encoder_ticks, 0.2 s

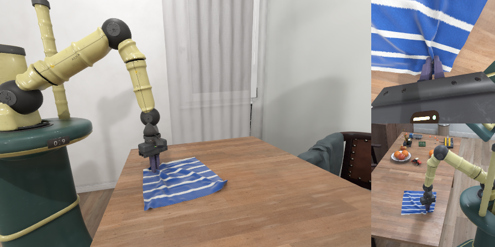R joints -47 54 -1 117 10 9 48, 356 302 14, 0 0 -100, -20 -98 0, 7. Torso joints 680. Camera 847 -144 339, -57 80 -21, 82 57 -5
1519,2662,2031,3378,2157,2154,2593,7,680

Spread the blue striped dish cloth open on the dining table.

1518,2666,2031,3374,2158,2153,2593,2,680
